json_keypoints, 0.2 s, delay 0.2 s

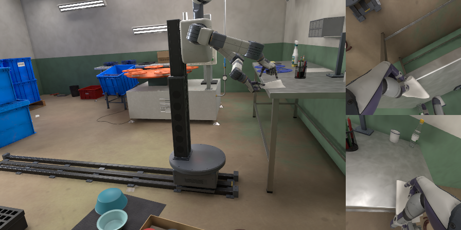R 524 130 869, 3 28 -96, 94 -35 -7, 70, tips 15 -12 123, 15 102 125, 6 44 74, -10 40 67, -21 39 60. L 486 96 802, 98 19 0, -1 3 100, 0, tips 16 -37 125, 22 -50 125, 7 -45 63, -11 -43 56, -22 -42 51. Base. Camera 302 -1618 1146, -27 91 -30, 96 26 -7
{"right": {"points": [520.0, 95.8, 984.0, 481.7, 145.1, 872.1, 566.0, 114.0, 865.8], "thumb": [15.4, -12.2, 123.0], "index": [15.1, 102.0, 124.9], "middle": [5.8, 43.6, 74.4], "ring": [-10.0, 40.0, 66.6], "little": [-21.5, 38.7, 60.1]}, "left": {"points": [367.8, 73.3, 802.2, 485.5, 96.6, 812.4, 485.6, 95.9, 792.4], "thumb": [15.7, -36.9, 124.8], "index": [21.6, -49.6, 125.4], "middle": [6.5, -44.7, 62.6], "ring": [-10.5, -43.0, 55.9], "little": [-21.7, -41.5, 51.2]}, "base": [0.0, 0.0, 0.000]}

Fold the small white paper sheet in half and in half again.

{"right": {"points": [521.1, 58.1, 1020.0, 465.4, 102.7, 913.3, 556.2, 99.1, 903.5], "thumb": [14.7, -11.6, 122.9], "index": [15.8, 105.5, 123.5], "middle": [6.2, 44.2, 75.2], "ring": [-10.5, 39.9, 65.8], "little": [-21.6, 38.9, 59.7]}, "left": {"points": [367.6, 72.7, 802.0, 485.3, 96.0, 812.1, 485.4, 95.4, 792.1], "thumb": [16.4, -52.2, 119.7], "index": [19.7, -35.5, 119.4], "middle": [6.6, -44.8, 62.5], "ring": [-10.8, -43.4, 55.6], "little": [-21.3, -41.5, 51.2]}, "base": [-0.1, 0.0, 0.000]}
